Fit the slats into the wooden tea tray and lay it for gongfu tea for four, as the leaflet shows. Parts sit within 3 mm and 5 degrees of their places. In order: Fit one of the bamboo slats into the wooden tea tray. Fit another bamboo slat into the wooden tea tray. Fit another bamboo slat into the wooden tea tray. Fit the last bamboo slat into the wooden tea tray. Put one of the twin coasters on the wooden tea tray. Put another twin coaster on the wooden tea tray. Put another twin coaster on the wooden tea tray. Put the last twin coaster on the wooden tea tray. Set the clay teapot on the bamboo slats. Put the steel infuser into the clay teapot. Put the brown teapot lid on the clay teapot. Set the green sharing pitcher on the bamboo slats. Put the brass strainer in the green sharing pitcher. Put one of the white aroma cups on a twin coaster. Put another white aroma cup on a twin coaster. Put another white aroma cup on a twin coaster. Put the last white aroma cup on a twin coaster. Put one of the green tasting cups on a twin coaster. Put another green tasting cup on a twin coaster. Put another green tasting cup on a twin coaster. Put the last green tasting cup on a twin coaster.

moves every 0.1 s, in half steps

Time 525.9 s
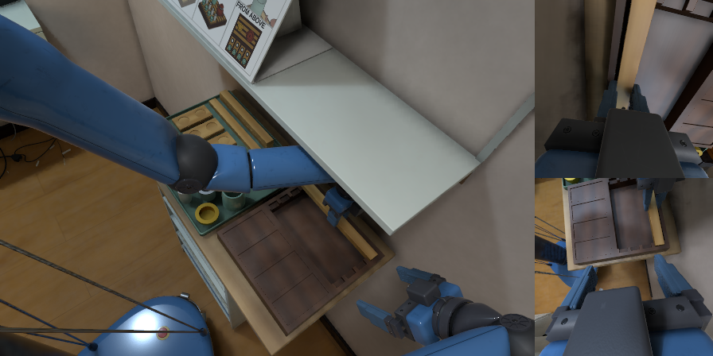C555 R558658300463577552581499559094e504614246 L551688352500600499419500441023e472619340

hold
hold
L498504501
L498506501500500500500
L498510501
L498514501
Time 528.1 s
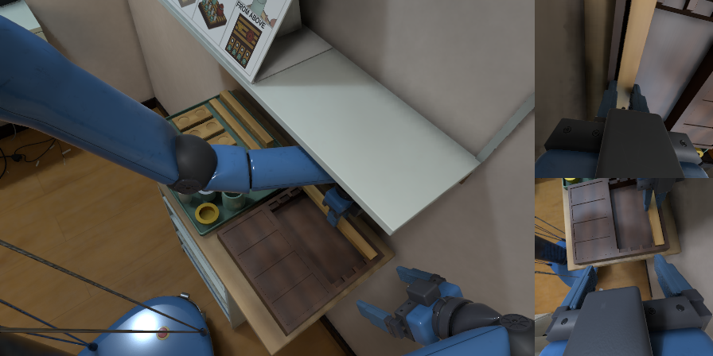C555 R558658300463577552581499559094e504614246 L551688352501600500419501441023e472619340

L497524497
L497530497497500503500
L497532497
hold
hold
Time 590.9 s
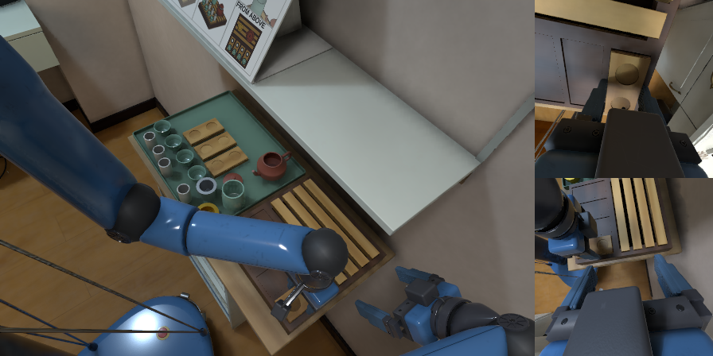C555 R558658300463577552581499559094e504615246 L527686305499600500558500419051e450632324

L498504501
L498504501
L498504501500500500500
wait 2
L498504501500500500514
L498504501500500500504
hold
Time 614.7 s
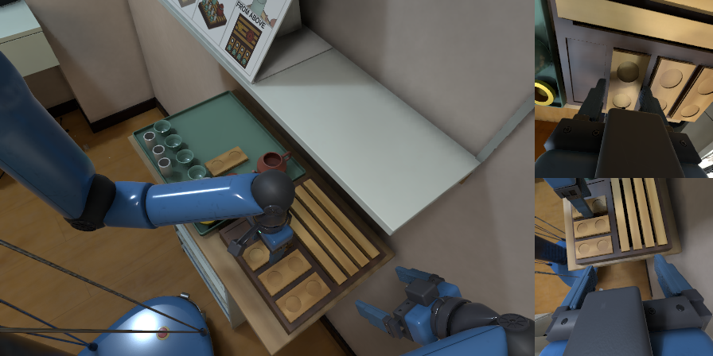C555 R558658300463577552581499559094e504615246 L508684332500600500558500419056e429637331

L478472534
L467474555
L457474573500498500500
L451474586
L448480590
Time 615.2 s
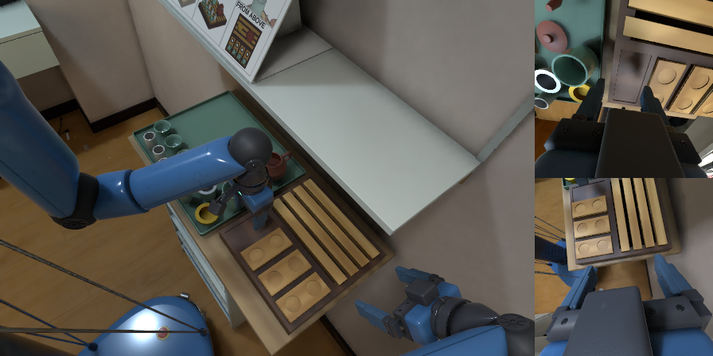C555 R558658300463577552581499559094e504615246 L497676350500600499559499419059e422638332

L445486588
L448492585
L450494584503500501503
L450498584
L455504585
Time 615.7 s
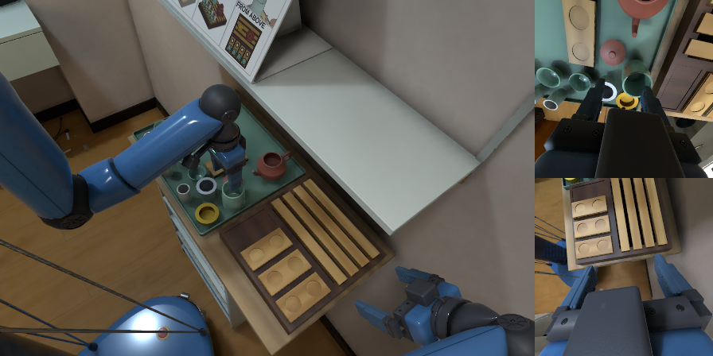C555 R558658300463577552581499559094e504615246 L483675373500600500559500419059e418638332

L475518588
L498530592503500501496
L511536588
L515538575
L511536553500500500506
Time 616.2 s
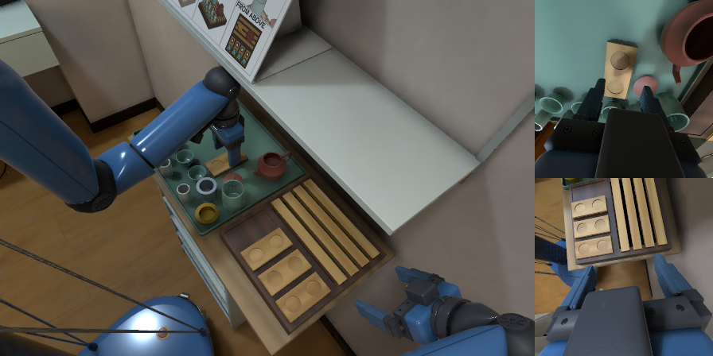C555 R558658300463577552581499559094e503615246 L483683396500600500559500419058e426637340

L507534531
L505528513
L502520506
L501516504
L501514504
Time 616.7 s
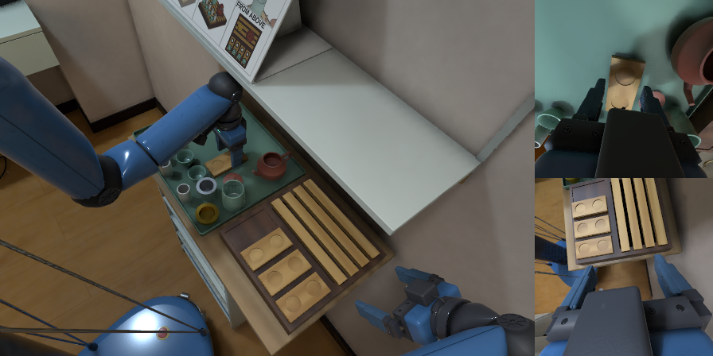C555 R558658300463577552581499559094e503615246 L484690399500600500559500419058e428637342

L503508501
hold
L500500500
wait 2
L498502501
L498508501
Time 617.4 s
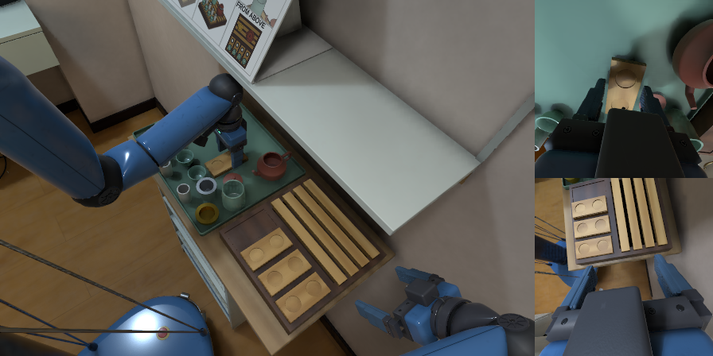C555 R558658300463577552581499559094e504615246 L484691399500600500559500419058e428637342

L497510499
L500510500
L500510500
L499506498
L497502499
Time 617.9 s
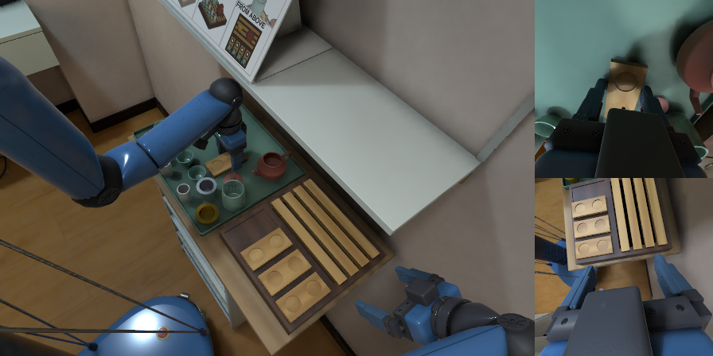C555 R558658300463577552581499559094e504615246 L484694399500600500559500419058e428637342

hold
L500500500
L500500500500500500496
hold
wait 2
L500500500502500499506
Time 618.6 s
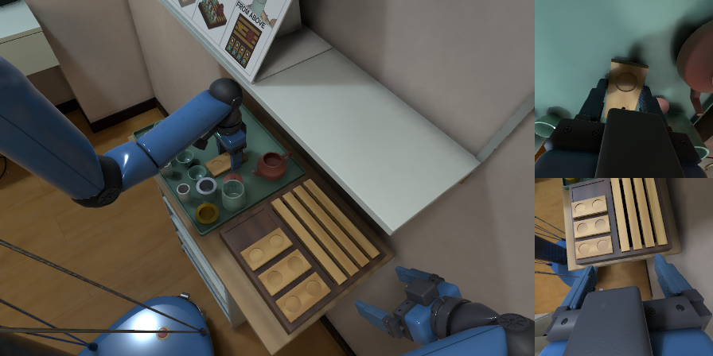C555 R558658300463577552581499559094e504615246 L483694399500600500559500419054e428637342

L500500500500500500506
L499500498500500500506
L500500500500500500506
hold
hold
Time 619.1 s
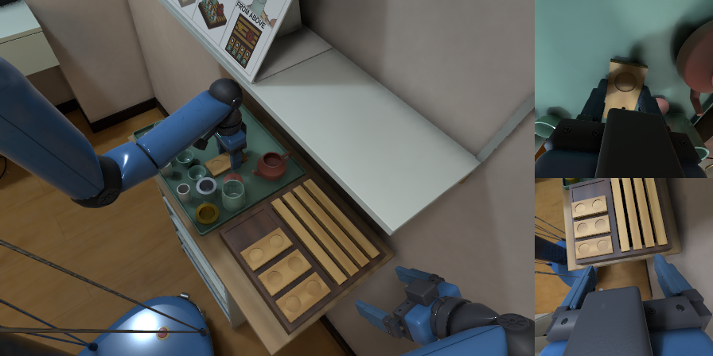C555 R558658300463577552581499559094e504615246 L484694399500600500559500419051e428637342

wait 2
L500492500
L500484500
L499474498
L496466495
L482456485
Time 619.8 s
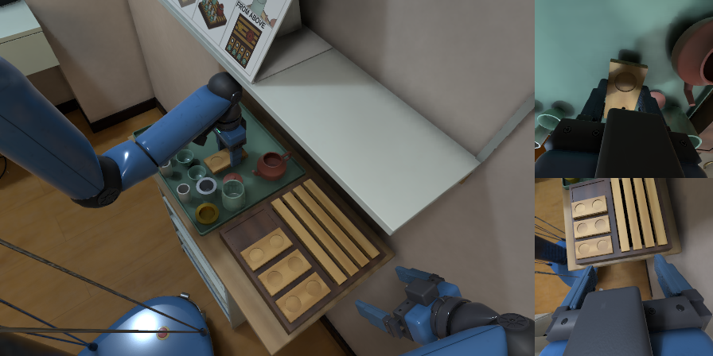C555 R558658300463577552581499559094e504615246 L483690399500600500559500419051e427637342

L471448472
L471448457503500497500
L479452444504500494500
L495464436502500495500
L516478432500500496500
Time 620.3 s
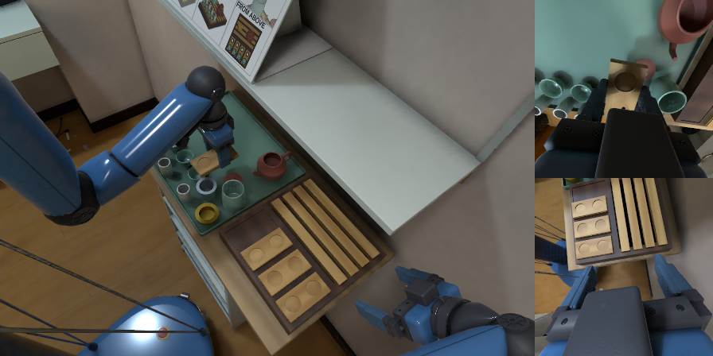C555 R558658300463577552581499559094e504615246 L478676386503600503559500419051e419638333

L530488431
L538494430
L542500429
L544504428
L543504427
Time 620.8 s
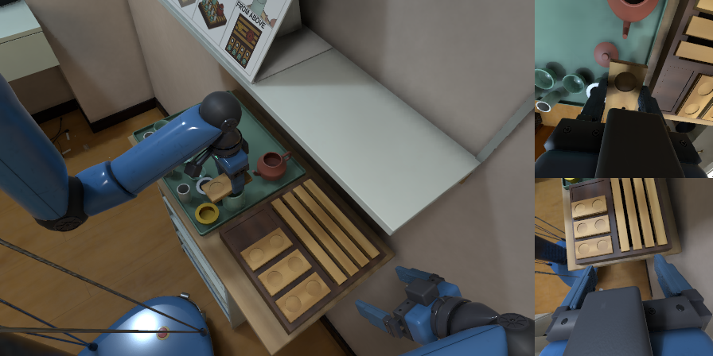C555 R558658300463577552581500559094e504615246 L488675367504600503559500419051e416638331

L543502427
L544506428496500501500
L543510431495500504500
L538518446495500504500
L529524462495502504500
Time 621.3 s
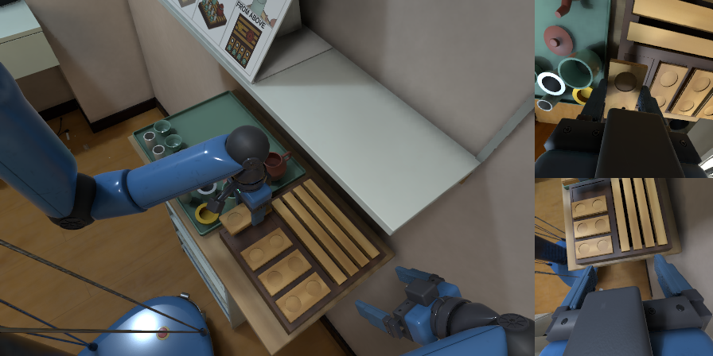C555 R558658300463577552581499559094e503615246 L499677348502600501559500419051e422638332

L516526479
L505522492
L499518496
L497514499
L500512500
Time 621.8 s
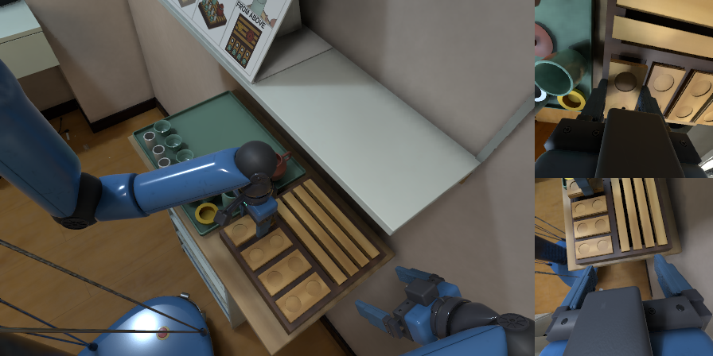C555 R558658300463577552581499559094e504615246 L501683345501600500558499419051e423638332

L501512502
hold
hold
hold
L499502498
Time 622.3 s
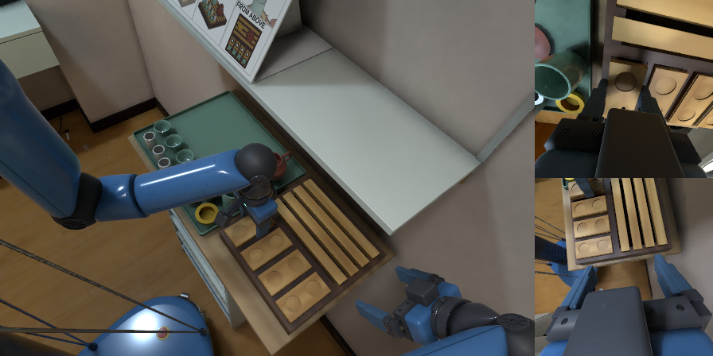C555 R558658300463577552581499559094e504615246 L501685346501600500558499419051e423638332

L500504500
L500506500
L501506502
L501506502
L500506500
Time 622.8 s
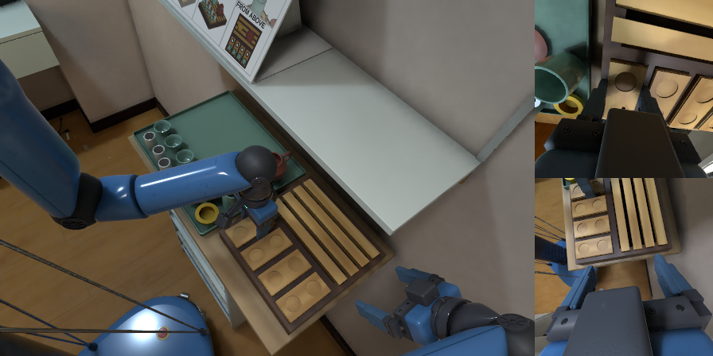C555 R558658300463577552581499559094e504615246 L501687346501600500558499419051e423638332

hold
L498504501500500500500
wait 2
L500504500500500500515
L500504500500500500504
hold
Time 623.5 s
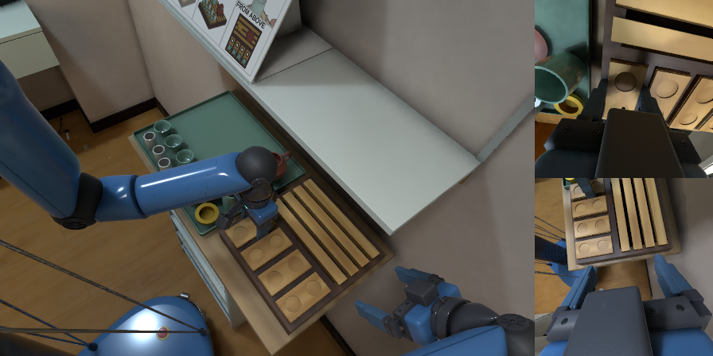C555 R558658300463577552581499559094e504615246 L501687346500600500558500419051e423638332

hold
hold
hold
hold
hold
hold
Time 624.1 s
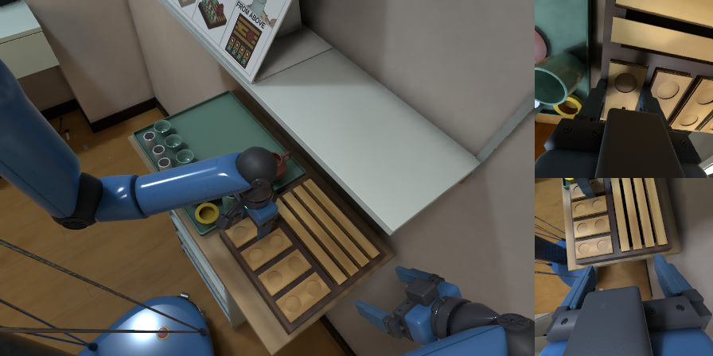C555 R558658300463577552581499559094e504615246 L501687346500600500558500419055e423638332

L500492500
L501484502
L507476506
L512472515500500500504
L525476533
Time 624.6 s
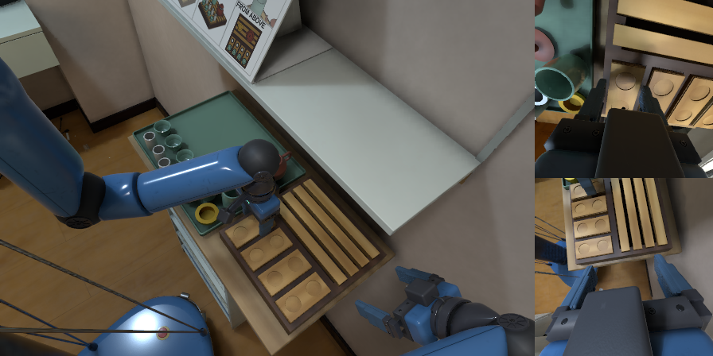C555 R558658300463577552581499559094e504615246 L503683347501600500558500419055e425638333

L536482553500500500511
L539486566
L533490573501500502516
L520494578
L508498580500500500510
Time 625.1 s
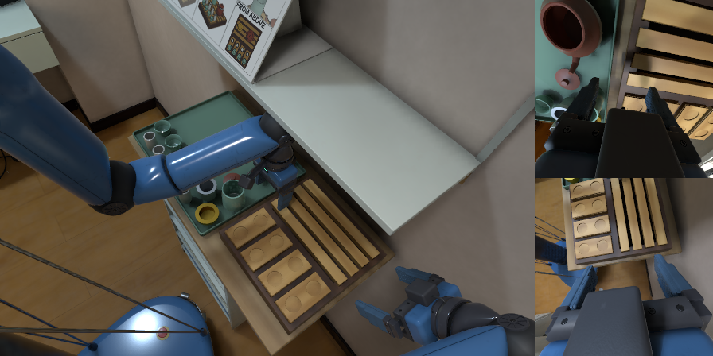C555 R558658300463577552581499559094e503615246 L511679366500600500558500419077e438635339

L504500581
L502500580502500499507
L503502571
L502504559
L499510539
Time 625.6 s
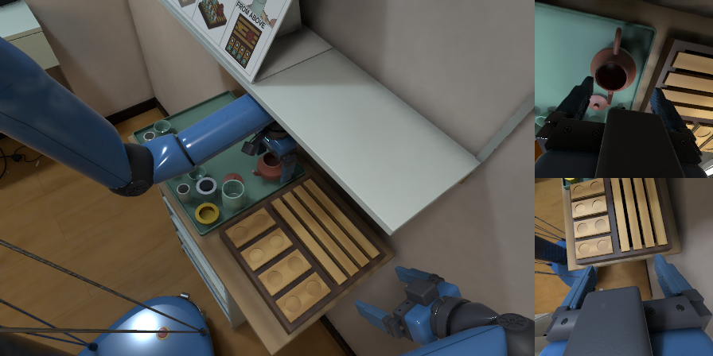C555 R558658300463577552581499559094e503615246 L512680386500600500558500419094e444633347

L498514522
L499514513
L500512511
L500506506
hold
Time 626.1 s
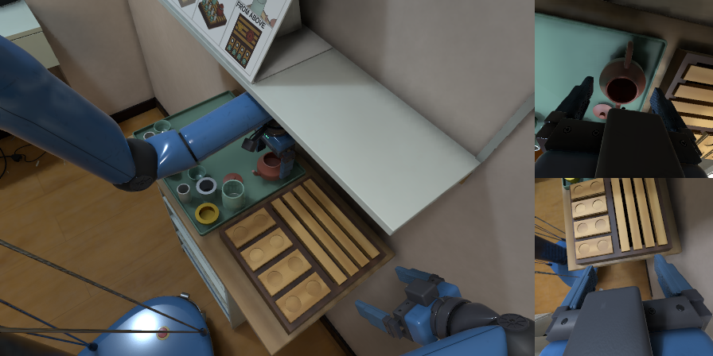C555 R558658300463577552581499559094e503615246 L512683390500600500558500419094e444632348

hold
hold
L498504501
L499512503
L499520503
L501526502
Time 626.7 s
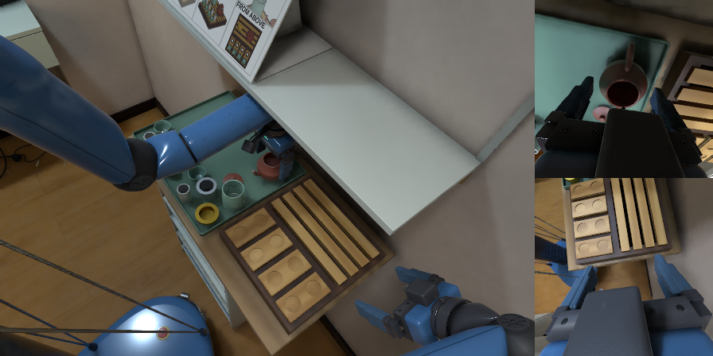C555 R558658300463577552581499559094e504615246 L512686391500600500558500419094e444632348

L499526503
L499520503
L499514503
L501510502
L500506500
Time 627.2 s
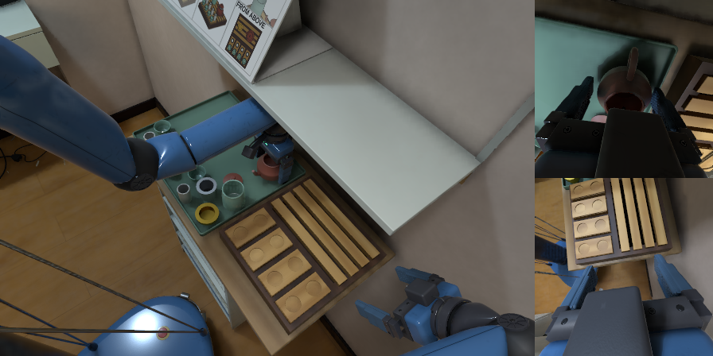C555 R558658300463577552581499559094e504615246 L512691391500600500558500419094e444632349

hold
hold
L500498500500500500497
hold
L500500500500500500497
L500500500500500500497
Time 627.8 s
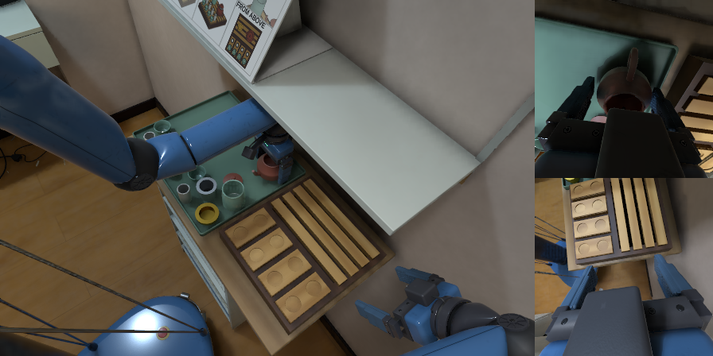C555 R558658300463577552581499559094e504615246 L512692391500600500558500419091e444632349

hold
L500498500500500500497
L498498501500500500497
hold
L500500500500500500497
